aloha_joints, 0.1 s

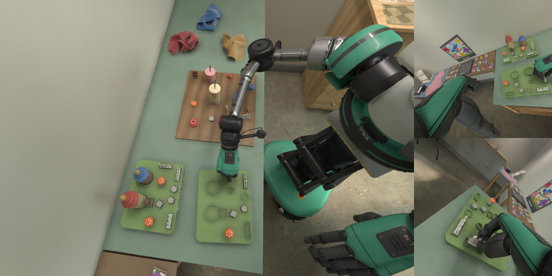R joints 69 50 -65 103 83 -54 -18, 529 -88 62, 3 8 -100, 46 89 8, 0, tips 15 40 125, 25 52 126, 6 54 125, -10 43 56, -22 41 51. L joints 100 47 -45 123 75 -115 62, 438 153 361, 0 0 -100, -100 0 0, 96, tips 15 12 123, 21 -106 124, 4 -106 125, -13 -107 122, -28 -104 102. Torso joints 186. Base. Camera 655 30 797, -12 -37 -92, -92 39 -3
[1.741, 0.824, -0.790, 2.147, 1.311, -2.004, 1.089, 1.00, 0.015, 0.012, 0.123, 0.021, -0.106, 0.124, 0.004, -0.106, 0.125, -0.013, -0.107, 0.122, -0.028, -0.104, 0.102, 1.199, 0.871, -1.127, 1.799, 1.444, -0.943, -0.322, 0.00, 0.015, 0.040, 0.125, 0.025, 0.052, 0.126, 0.006, 0.054, 0.125, -0.010, 0.043, 0.056, -0.022, 0.041, 0.051, 0.186, 0.000, 0.000, 0.000]

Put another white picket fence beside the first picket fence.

[1.741, 0.824, -0.790, 2.147, 1.311, -2.004, 1.089, 1.00, 0.015, 0.012, 0.123, 0.021, -0.106, 0.124, 0.004, -0.106, 0.125, -0.013, -0.107, 0.122, -0.028, -0.104, 0.102, 1.182, 0.875, -1.128, 1.798, 1.437, -0.924, -0.304, 0.00, 0.018, 0.055, 0.119, 0.022, 0.043, 0.122, 0.006, 0.048, 0.122, -0.010, 0.043, 0.056, -0.021, 0.041, 0.051, 0.186, 0.000, 0.000, 0.000]
